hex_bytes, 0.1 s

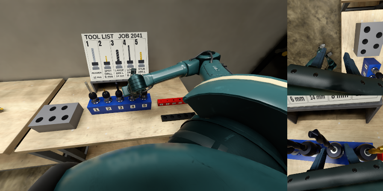R -72 402 413, -22 79 57, 93 0 36, 50. L -502 284 102, 0 100 0, 17 0 99, 50. Base. Head -40 46. Camera 1336, 0 72 70, 100 0 0

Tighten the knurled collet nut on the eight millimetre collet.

8027FD8008608057978B38008008008008008008BF800800800800800
